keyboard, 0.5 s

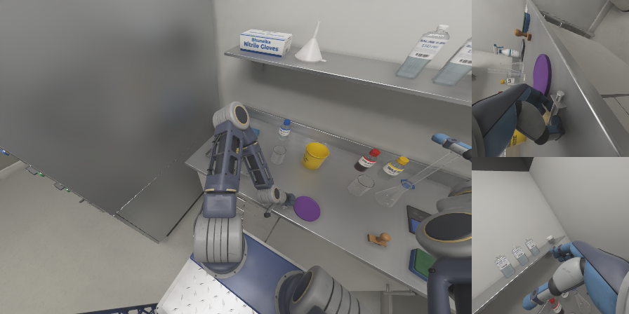R 402 179 191, 22 6 97, 97 -12 -21, 81, tips 13 -10 103, 18 89 104, 3 90 105, -11 90 102. L 246 743 346, 8 90 43, -98 0 17, 5, tips 14 -23 91, 16 -45 91, 5 -36 62, -9 -34 56. Camera 743, 0 76 65, 100 0 0

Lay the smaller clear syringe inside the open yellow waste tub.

L> x5 thumb 1 -7 -2 index 1 3 -2 middle 0 0 -4 ring 0 0 -3
